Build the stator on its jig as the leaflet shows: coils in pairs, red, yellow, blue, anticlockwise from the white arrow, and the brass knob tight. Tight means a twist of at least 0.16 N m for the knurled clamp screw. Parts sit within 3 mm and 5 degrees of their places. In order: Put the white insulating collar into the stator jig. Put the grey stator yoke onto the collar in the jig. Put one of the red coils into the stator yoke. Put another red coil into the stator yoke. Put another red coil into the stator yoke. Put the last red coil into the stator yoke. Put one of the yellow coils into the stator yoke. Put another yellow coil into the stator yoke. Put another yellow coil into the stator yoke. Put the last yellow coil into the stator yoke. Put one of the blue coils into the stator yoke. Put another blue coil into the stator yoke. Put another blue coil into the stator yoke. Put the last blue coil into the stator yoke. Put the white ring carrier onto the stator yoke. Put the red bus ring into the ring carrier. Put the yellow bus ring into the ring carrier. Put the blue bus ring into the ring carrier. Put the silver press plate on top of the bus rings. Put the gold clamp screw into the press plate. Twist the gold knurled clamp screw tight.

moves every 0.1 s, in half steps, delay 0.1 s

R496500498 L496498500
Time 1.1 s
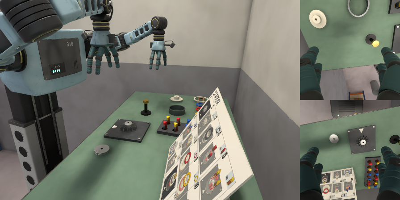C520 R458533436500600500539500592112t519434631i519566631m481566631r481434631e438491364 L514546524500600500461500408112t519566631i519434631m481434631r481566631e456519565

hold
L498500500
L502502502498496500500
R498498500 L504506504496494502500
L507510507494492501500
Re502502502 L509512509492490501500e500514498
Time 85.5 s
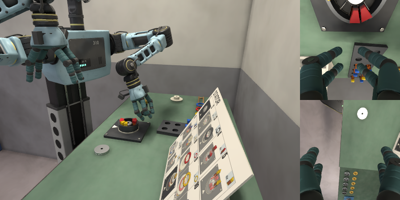C520 R435530385500600500599500489112t519434631i519566631m481566631r481434631e368509373 L502585442539592491524500597028t519522631i519478631m481478631r481522631e518508507

L670500510498496498500
L672500511500496498500
L672500511500494498500
L672500511e506510523
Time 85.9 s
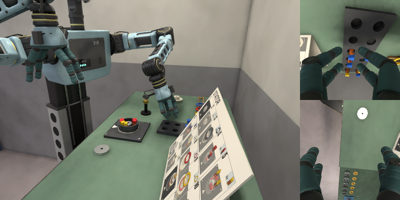C520 R435530385500600500599500489112t519434631i519566631m481566631r481434631e368509373 L529585443539592492521500598028t519522631i519478631m481478631r481522631e521509518

L672500511498496498500
L672500511498496498500
L670500510498496498500
L660500510498496498500
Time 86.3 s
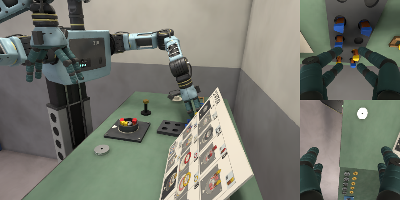C520 R435530385500600500599500489112t519434631i519566631m481566631r481434631e368509373 L557585444539592493519500598028t519522631i519478631m481478631r481522631e522511521

L642500508498496498500
L610500505
L576500504
L542500504
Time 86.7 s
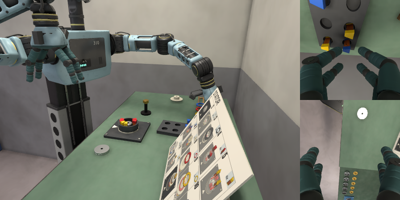C520 R435530385500600500599500489112t519434631i519566631m481566631r481434631e368509373 L577585445539592493517500599028t519522631i519478631m481478631r481522631e521517515

hold
hold
hold
hold
hold
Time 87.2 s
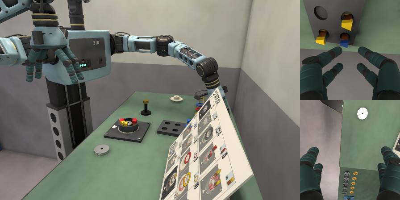C520 R435530385500600500599500489112t519434631i519566631m481566631r481434631e368509373 L582585445540592493517500599028t519522631i519478631m481478631r481522631e521519513

B501503495
B502511480
B504521463
L501500506 B505528452
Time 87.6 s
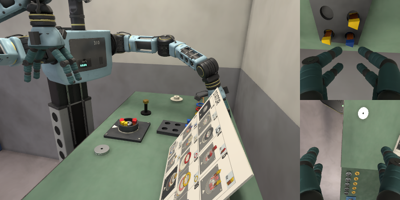C520 R432530386500600500599500485112t519434631i519566631m481566631r481434631e366509375 L582585440540591491521500598028t519522631i519478631m481478631r481522631e522519512

B505528453
B504522464
B502511482
hold
